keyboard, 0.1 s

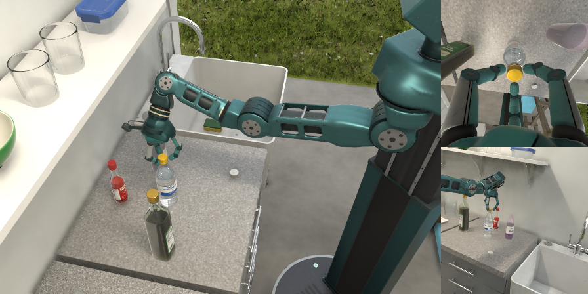R -186 898 865, 0 100 1, 52 -1 85, 37, tips 0 -27 152, 23 13 152, -23 13 152. Camera 1120, -1 71 71, 100 1 0

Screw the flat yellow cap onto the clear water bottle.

> z2 middle -1 1 1
